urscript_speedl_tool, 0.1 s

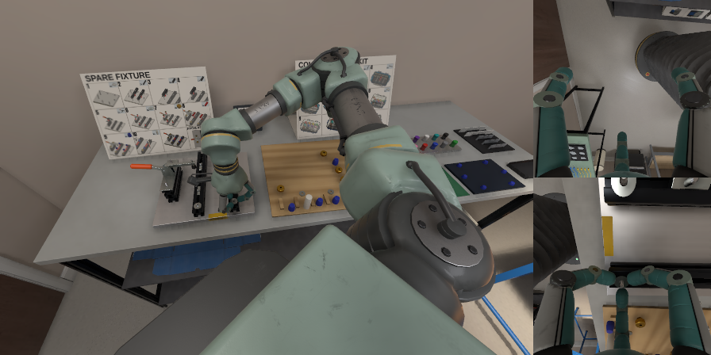R -96 503 343, 0 100 0, 34 0 94, 20, tips 0 -19 132, 15 8 132, -15 9 132. L -436 228 -95, 0 100 0, 73 0 68, 142, tips 0 82 147, 71 -41 147, -71 -41 147. Base. Head -43 49. Camera 551, 0 75 66, 100 0 0

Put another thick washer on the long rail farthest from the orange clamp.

speedl(in_tool([0.000, 0.000, 0.000, 0.00, 0.00, 0.00]), a=5) # right
rq_move(209) # right
set_thumb([0.000, -0.015, -0.003]) # right
set_index([0.000, 0.000, 0.000]) # right
set_middle([0.000, 0.000, 0.000]) # right
speedl(in_tool([0.000, 0.000, 0.000, 0.00, 0.00, 0.00]), a=5) # left
rq_move(0) # left
set_thumb([0.000, 0.000, 0.000]) # left
set_index([0.000, 0.000, 0.000]) # left
set_middle([0.000, 0.000, 0.000]) # left
set_base([0.000, 0.000, 0.00])
set_head([0.00, 0.00])
